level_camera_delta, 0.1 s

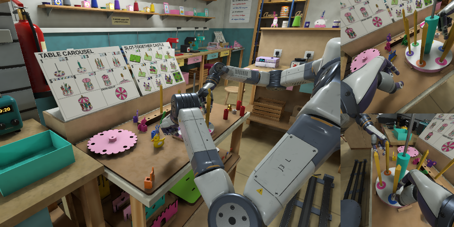R 176 369 910, 15 88 -46, -95 0 -31, 1, tips 15 34 124, 17 54 126, 7 45 63, -10 42 56, -22 42 51. L 39 384 690, 28 93 25, 66 0 -75, 11, tips 15 -28 125, 15 -65 126, 6 -43 74, -10 -40 66, -22 -39 59. Base. Camera 471, 0 39 92, 100 0 0

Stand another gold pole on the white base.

R500506500500500500499t502509497i501490496m500499500r500501500l501499500 L500500500500500500499t500500500i500500500m500500500r500500500l500500500 B500500500
